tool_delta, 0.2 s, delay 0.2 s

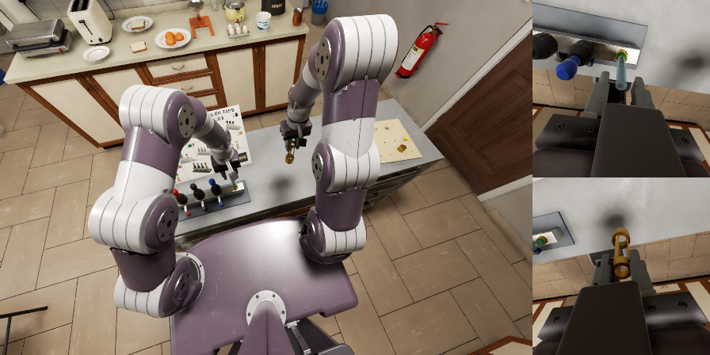R 98 606 451, 0 100 0, 96 0 27, 27. L -143 693 376, 0 100 0, 96 0 28, 34. Base. Camera 1713, 0 89 46, 100 0 0

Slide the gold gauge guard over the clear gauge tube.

R499492498500500500494 L499473455500500500501 B500500500
